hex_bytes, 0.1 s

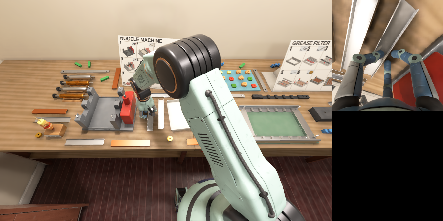R -109 682 415, 0 100 -1, -100 0 -2, 20, tips 0 -18 146, 16 9 146, -15 9 146. Base. Head 0 57. Camera 696, 0 84 54, 100 0 0

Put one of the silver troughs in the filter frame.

8027FF81C800800800DBA800800800800800800800800800800800800800800
